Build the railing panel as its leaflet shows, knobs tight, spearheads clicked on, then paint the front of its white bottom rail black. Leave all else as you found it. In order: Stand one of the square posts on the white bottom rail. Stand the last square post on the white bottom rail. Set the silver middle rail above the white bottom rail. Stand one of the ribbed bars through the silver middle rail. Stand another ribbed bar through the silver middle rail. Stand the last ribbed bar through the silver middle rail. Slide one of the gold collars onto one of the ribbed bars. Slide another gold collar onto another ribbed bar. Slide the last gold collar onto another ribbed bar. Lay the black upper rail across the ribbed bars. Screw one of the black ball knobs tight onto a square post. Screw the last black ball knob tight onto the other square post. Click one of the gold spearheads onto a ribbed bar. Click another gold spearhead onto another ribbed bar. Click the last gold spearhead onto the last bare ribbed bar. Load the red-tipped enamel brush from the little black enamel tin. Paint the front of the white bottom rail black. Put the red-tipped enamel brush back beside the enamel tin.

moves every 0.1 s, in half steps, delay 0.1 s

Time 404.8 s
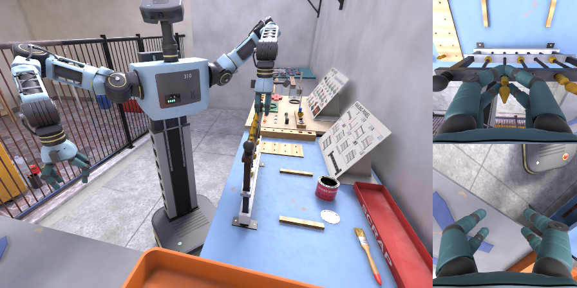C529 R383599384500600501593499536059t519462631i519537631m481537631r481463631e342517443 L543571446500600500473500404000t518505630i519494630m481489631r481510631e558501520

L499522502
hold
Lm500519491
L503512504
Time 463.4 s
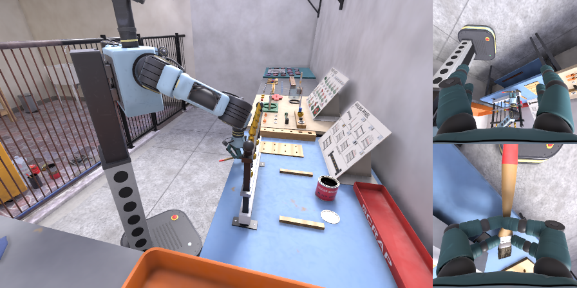C529 R523648483496600499443499582000t519493606i519503602m481516609r481485608e514560416 L424579601520592468584500554112t518566631i519434631m481434631r481566631e350518576

R511502532507452495500
R511502532507450495500
R509502533507450495500
R509504531507450495500
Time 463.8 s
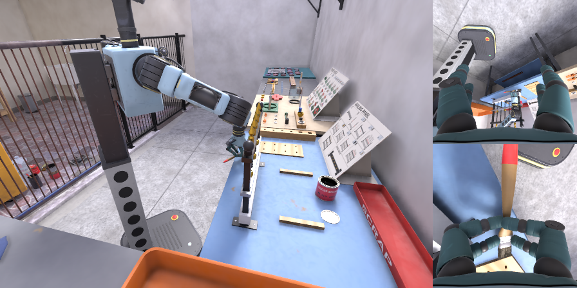C529 R525648489498600501424498565000t519493606i519503602m481516609r481485608e514560420 L424579601520592468584500554112t518566631i519434631m481434631r481566631e350518576

R509504533507452495500
R511504532507452495500
R511504532507452495500
R515506529507456495500
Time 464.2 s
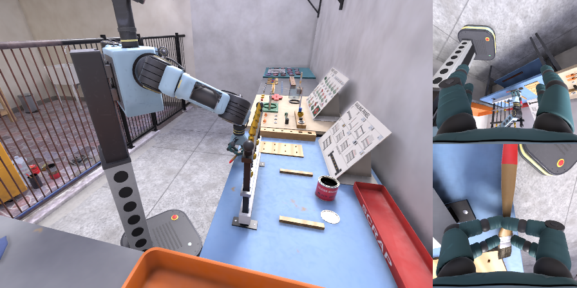C529 R526649494500600505409498542000t519493606i519503602m481516609r481485608e514560424 L424579601520592468584500554112t518566631i519434631m481434631r481566631e350518576

R518510527504468495500
R520514523
R522518519
R520520514501496498500
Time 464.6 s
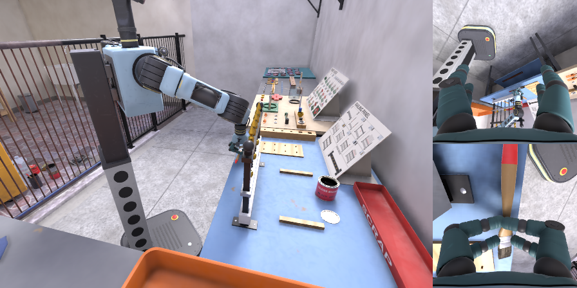C529 R528650498501600507403499524000t519493606i519503602m481516609r481485608e513561428 L424579601520592468584500554112t518566631i519434631m481434631r481566631e350518576

R515520510
R509520504
hold
R501508498
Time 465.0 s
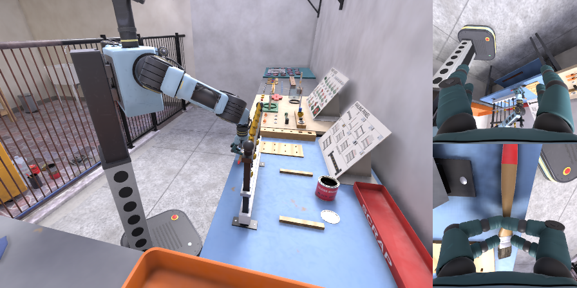C529 R532654501501600507402499522000t519493606i519503602m481516609r481485608e512563432 L424579601520592468584500554112t518566631i519434631m481434631r481566631e350518576

hold
Rr500512493
Rm500482482
hold
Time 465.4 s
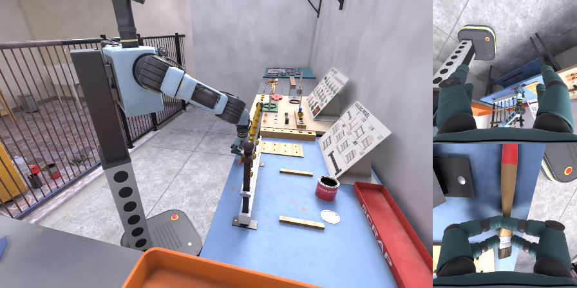C529 R532655501501600507402500522000t519493606i519503602m481516609r481485608e511563433 L424579601520592468584500554112t518566631i519434631m481434631r481566631e350518576

hold
Rt500504497i500496498m500490492r500506497
Rt500500499i500501500m500501500r500501500
Rt500498500i500502500m500502500r500498500
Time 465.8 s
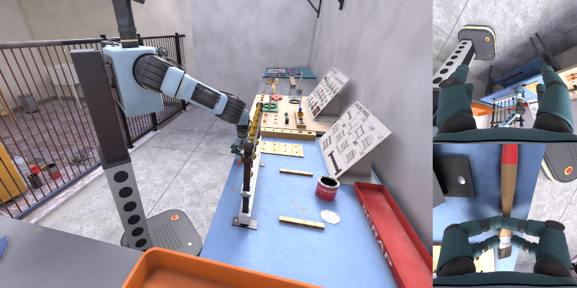C529 R532655501501600507402500522000t519493607i519503602m481516609r481485608e511563433 L424579601520592468584500554112t518566631i519434631m481434631r481566631e350518576

Rt500496500i500504500m500504500r500496500
Rt500488501i500513503m500509502r500490501
Rt500486502i500517506r500490502
Rt500488502i500516506m500505501r500494501
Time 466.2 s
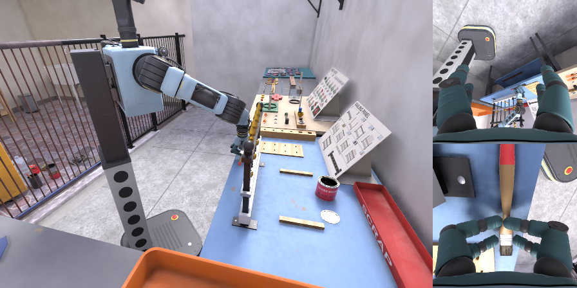C529 R532655501501600507402500522004t519487607i519508603m481521609r481481609e511563433 L424579601520592468584500554112t518566631i519434631m481434631r481566631e350518576

Rm500501499
Ri500506502
hold
R499492497
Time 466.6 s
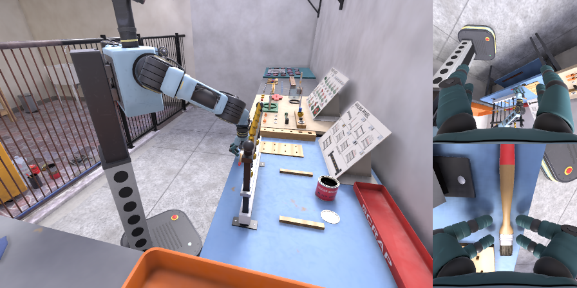C529 R532655501501600507402500522031t519476609i519523609m481525610r481475610e511563433 L424579601520592468584500554112t518566631i519434631m481434631r481566631e350518576

R499482497
R498468499497502501500
R497456501495506502500e513476506
R496452505490508502500
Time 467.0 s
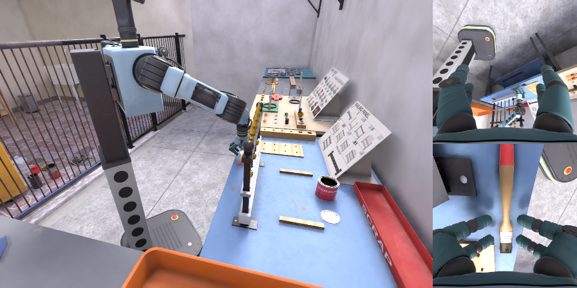C529 R532653501502600507402500522033t519475609i519524609m481525609r481475610e512562432 L424579601520592468584500554112t518566631i519434631m481434631r481566631e350518576

R497456505488508503500
R496466505489506504500
R497480501492504503500
R498490499
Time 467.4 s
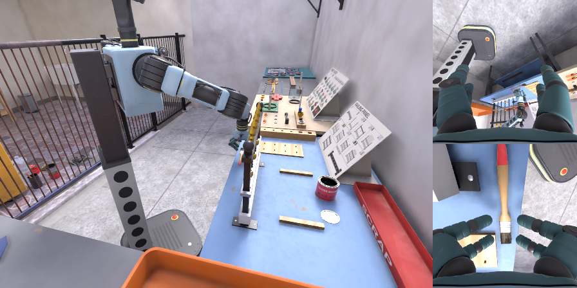C529 R531647502501600503403500525033t519475609i519524609m481525609r481475610e513559434 L424579601520592468584500554112t518566631i519434631m481434631r481566631e350518576

hold
hold
hold
hold
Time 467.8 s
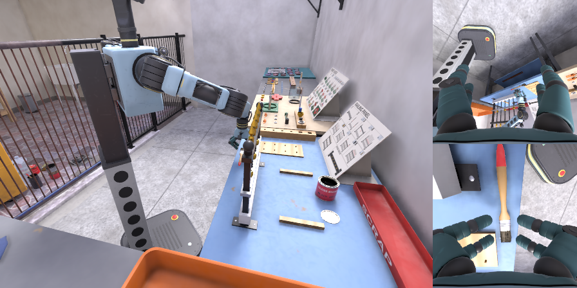C529 R531645502500600500404500527033t519475609i519524609m481525609r481475610e513558435 L424579601520592468584500554112t518566631i519434631m481434631r481566631e350518576

hold
hold
hold
hold
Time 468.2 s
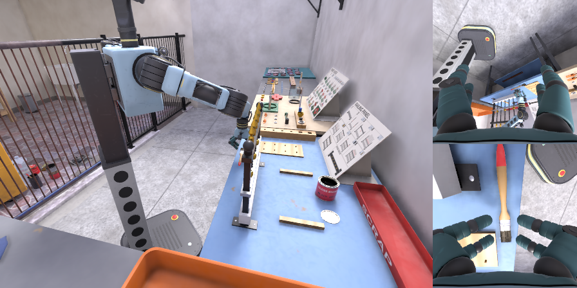C529 R531645502500600500404500527033t519475609i519524609m481525609r481475610e513558435 L424579601520592468584500554112t518566631i519434631m481434631r481566631e350518576

R500518496501498498500
R501536494501494498500
R501550494500492500500
R499554493500492500500
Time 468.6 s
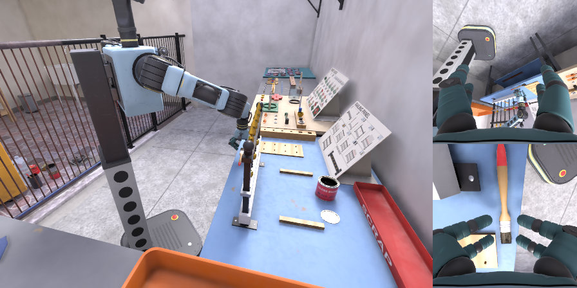C529 R532647502500600500403500526033t519475609i519524609m481525609r481475610e513559435 L424579601520592468584500554112t518566631i519434631m481434631r481566631e350518576

R500548496
R498540495
R499526497
hold
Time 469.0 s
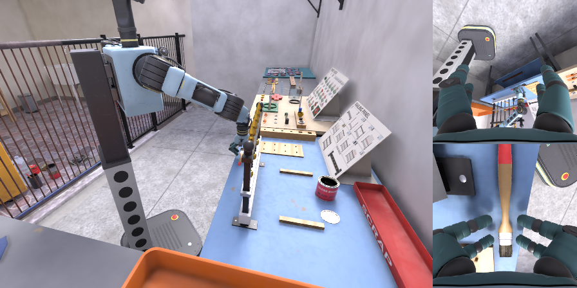C529 R532655502500600500403500522033t519475609i519524609m481525609r481475610e510563438 L424579601520592468584500554112t518566631i519434631m481434631r481566631e350518576

hold
hold
hold
Rt500505500i500495500m500495500r500505500
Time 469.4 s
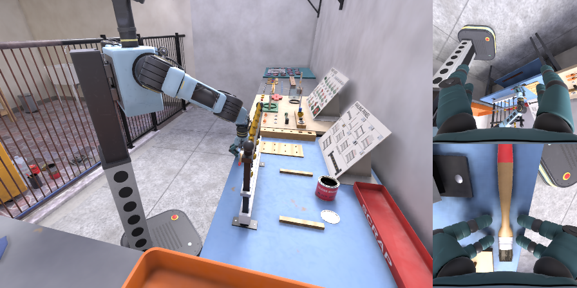C529 R532657502500600500403500522033t519475609i519524609m481525609r481475609e509564439 L424579601520592468584500554112t518566631i519434631m481434631r481566631e350518576

hold
Rt500505500i500495500m500495500
Rt500505500i500495500m500495500r500505500
Rt500505500i500495500m500495500r500505500
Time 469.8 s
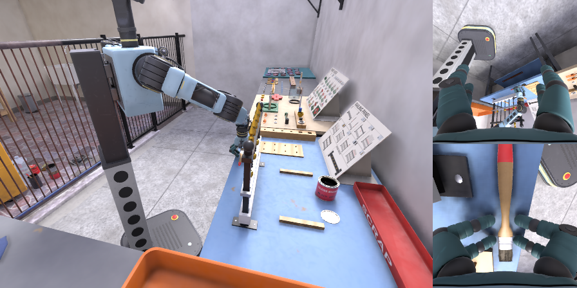C529 R532657502500600500403500522024t519480609i519520609m481521609r481479609e509564439 L424579601520592468584500554112t518566631i519434631m481434631r481566631e350518576

Rt500505500i500495500m500499500r500501500
Rt500505500i500495500m500501500
Rt500505500i500495500r500499499
Rt500505500i500495500
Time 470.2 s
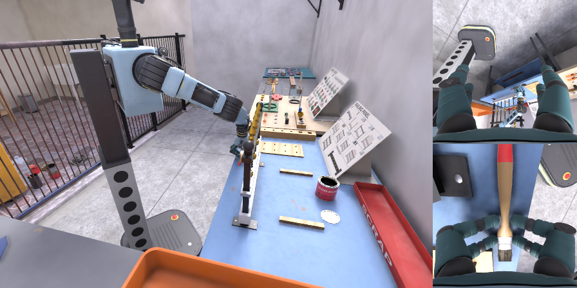C529 R532657502500600500403500522012t519486609i519514609m481519609r481481609e509564439 L424579601520592468584500554112t518566631i519434631m481434631r481566631e350518576

Rt500505500i500495500
Rt500502498i500497498m500496498r500504498
Rt500506494i500490492m500488492r500512493
Rt500510490i500484485m500481486r500518487
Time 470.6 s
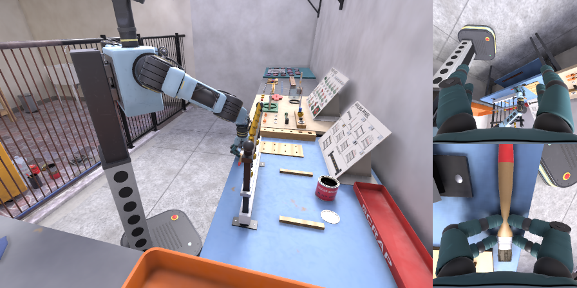C529 R532657502500600500402500522005t519490610i519511609m481520609r481480609e509564439 L424579601520592468584500554112t518566631i519434631m481434631r481566631e350518576

Rt500511490i500483484m500481485r500519486
R499492497t500509493i500485486m500482486
R499486497i500486488
R499480497i500486489
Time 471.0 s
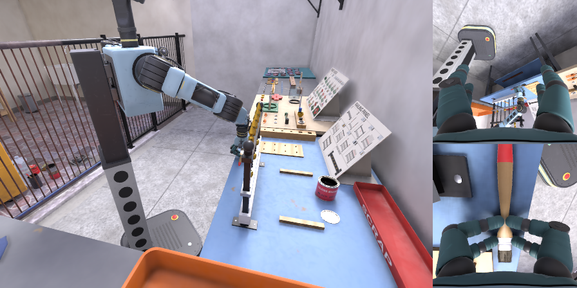C529 R531657502500600500403500522001t519492606i519509606m481517608r481483608e509564439 L424579601520592468584500554112t518566631i519434631m481434631r481566631e350518576

R499476497
R499468497
R498462499
R500458500
